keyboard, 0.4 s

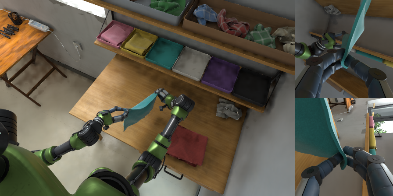R 75 963 597, -60 31 73, -19 -95 25, 0, tips 0 -8 146, 12 7 148, -12 7 148. L -106 919 451, 86 24 45, -50 20 84, 0, tips 0 7 146, 12 -4 148, -12 -5 146. Base. Camera 2017, 1 86 50, 100 -1 0

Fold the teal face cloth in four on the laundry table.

R> d13 r16 s6 i6 q2 l9 L> d9 f15 s16 i9 q8 j1
